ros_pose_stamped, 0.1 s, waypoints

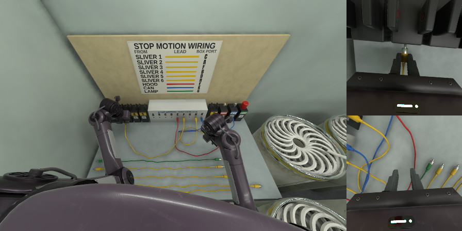R 441 -138 104, 17 -19 -97, -73 -68 0, 27. L 498 389 68, 25 5 -97, 19 -98 0, 13. Base. Head 10 52. Camera 129 15 680, 60 11 -79, 17 -98 0
right_pose: {position: {x: 0.4409, y: -0.1385, z: 0.1042}, orientation: {x: 0.910, y: -0.394, z: 0.119, w: 0.053}}
right_gripper: {position: 0.0271}
left_pose: {position: {x: 0.4976, y: 0.3894, z: 0.0677}, orientation: {x: -0.987, y: -0.094, z: -0.130, w: 0.014}}
left_gripper: {position: 0.0131}
base: {forward: 0.0000, left: 0.0000, turn_left: 0.000}
head: {pan: 0.175, tilt: 0.906}

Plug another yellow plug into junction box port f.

right_pose: {position: {x: 0.4073, y: -0.1693, z: 0.0891}, orientation: {x: 0.852, y: -0.508, z: 0.111, w: 0.069}}
left_pose: {position: {x: 0.4984, y: 0.3896, z: 0.0671}, orientation: {x: -0.987, y: -0.097, z: -0.130, w: 0.013}}
left_gripper: {position: 0.0001}
base: {forward: -0.0001, left: -0.0001, turn_left: 0.000}
head: {pan: 0.170, tilt: 0.908}
